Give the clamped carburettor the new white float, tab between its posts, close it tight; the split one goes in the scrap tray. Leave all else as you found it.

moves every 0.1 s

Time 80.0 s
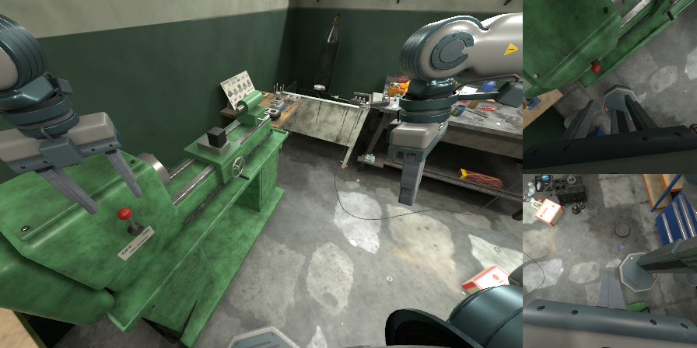C544 R579580310522594475425500434000e643513300 L427581310499600500586501552070e353536273 E488544

B522488461
B525486455
B528484449
L501499499 B531482444
B533480439
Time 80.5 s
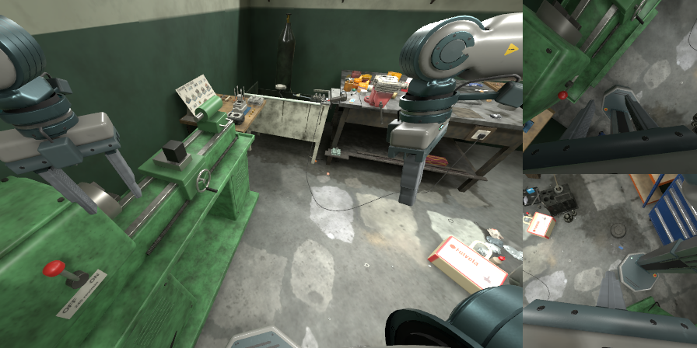C544 R579580310522594475425500434000e645513299 L427581310499600500586501552070e354536276 E488544

B535479434
B537478430
B540476427
B541475424
B542474421
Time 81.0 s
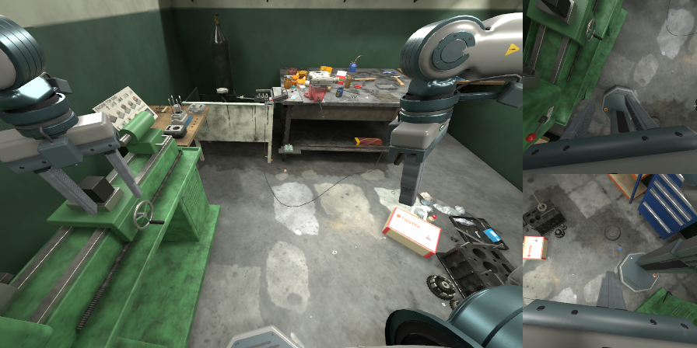C544 R579580309522594475425499434000e642513300 L427581310499600500586501552070e352536268 E488544

B543473419
B544473417
B544473417
B545473417
B545472417
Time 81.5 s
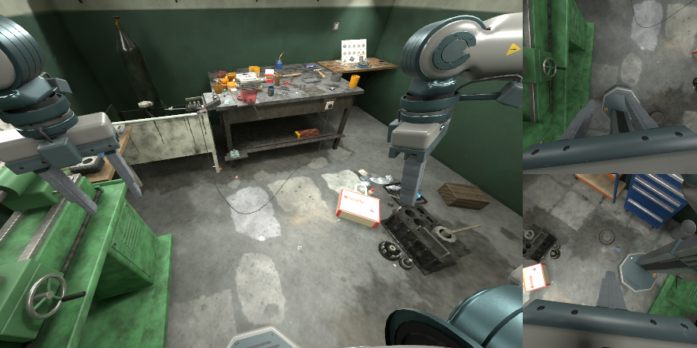C544 R579580309522594475425499434000e642513300 L427581309499600500586501552070e352536267 E488544

B544473417
B543473418
B542474420
B541475423
B540476426
